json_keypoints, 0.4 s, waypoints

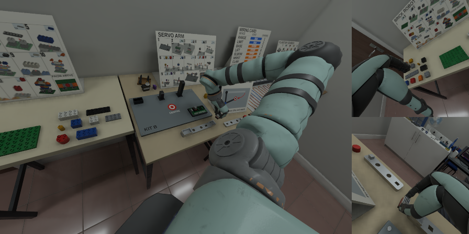R 210 -568 844, -9 -24 -97, -98 20 4, 5, tips 13 25 104, 14 49 105, 6 37 54. L 492 252 1102, 0 0 -100, -100 0 0, 81, tips 13 10 103, 18 -89 104, 3 -90 105. Base. Head -49 41. Camera 173 -65 1262, 32 -57 -75, -73 -66 18
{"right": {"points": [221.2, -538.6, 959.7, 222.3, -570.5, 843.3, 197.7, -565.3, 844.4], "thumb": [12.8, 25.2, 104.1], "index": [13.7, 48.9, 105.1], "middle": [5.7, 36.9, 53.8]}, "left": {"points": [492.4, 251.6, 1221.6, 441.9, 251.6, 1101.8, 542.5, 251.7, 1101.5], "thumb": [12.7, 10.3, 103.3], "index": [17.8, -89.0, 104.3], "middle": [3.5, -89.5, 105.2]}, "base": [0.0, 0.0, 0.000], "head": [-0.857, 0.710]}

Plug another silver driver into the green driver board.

{"right": {"points": [302.7, -534.5, 993.5, 292.3, -553.3, 875.0, 273.7, -546.3, 877.2], "thumb": [13.7, 35.8, 101.2], "index": [15.1, 39.3, 101.6], "middle": [5.7, 37.9, 53.1]}, "left": {"points": [492.4, 251.4, 1221.7, 441.9, 251.4, 1101.7, 542.5, 251.4, 1101.6]}, "base": [0.1, 0.6, 0.000]}
